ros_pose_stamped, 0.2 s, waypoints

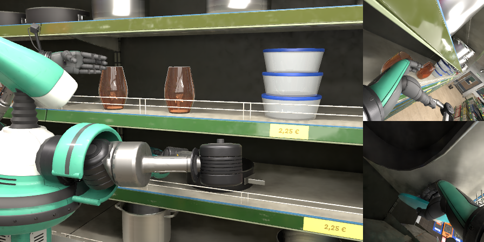R 483 -145 71, 63 75 20, 13 15 -98, 30, tips 15 24 124, 21 70 125, 4 69 125, -12 70 122, -27 72 109. L 305 -6 428, -26 -96 -12, -96 26 -3, 96, tips 15 12 123, 21 -106 124, 4 -106 125, -13 -107 122, -28 -104 102. Camera -651 -717 424, 91 37 -17, 38 -93 0
right_pose: {position: {x: 0.4830, y: -0.1451, z: 0.0711}, orientation: {x: -0.593, y: 0.217, z: -0.268, w: 0.727}}
right_gripper: {position: 0.0299}
right_thumb: {thumb_x: 0.0150, thumb_y: 0.0244, thumb_z: 0.1245}
right_index: {index_x: 0.0210, index_y: 0.0695, index_z: 0.1254}
right_middle: {middle_x: 0.0041, middle_y: 0.0692, middle_z: 0.1251}
right_ring: {ring_x: -0.0125, ring_y: 0.0701, ring_z: 0.1217}
right_little: {little_x: -0.0275, little_y: 0.0721, little_z: 0.1092}
left_pose: {position: {x: 0.3047, y: -0.0061, z: 0.4285}, orientation: {x: 0.446, y: -0.602, z: 0.412, w: 0.519}}
left_gripper: {position: 0.0960}
left_thumb: {thumb_x: 0.0150, thumb_y: 0.0120, thumb_z: 0.1231}
left_index: {index_x: 0.0211, index_y: -0.1056, index_z: 0.1242}
left_middle: {middle_x: 0.0039, middle_y: -0.1062, middle_z: 0.1253}
left_ring: {ring_x: -0.0126, ring_y: -0.1069, ring_z: 0.1215}
left_little: {little_x: -0.0281, little_y: -0.1044, little_z: 0.1022}

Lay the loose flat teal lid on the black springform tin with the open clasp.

right_pose: {position: {x: 0.4847, y: -0.1407, z: 0.0709}, orientation: {x: -0.594, y: 0.218, z: -0.268, w: 0.727}}
right_gripper: {position: 0.0296}
right_thumb: {thumb_x: 0.0153, thumb_y: 0.0247, thumb_z: 0.1246}
right_index: {index_x: 0.0209, index_y: 0.0697, index_z: 0.1257}
right_middle: {middle_x: 0.0041, middle_y: 0.0696, middle_z: 0.1249}
right_little: {little_x: -0.0276, little_y: 0.0714, little_z: 0.1095}
